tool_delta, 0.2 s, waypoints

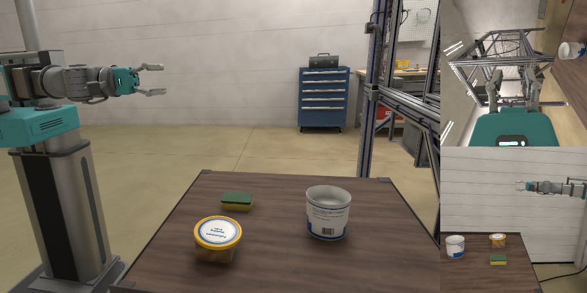R -133 49 644, 97 -1 -23, 0 100 0, 38. Camera 1267, -2 31 95, 100 5 0

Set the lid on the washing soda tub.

R500527500
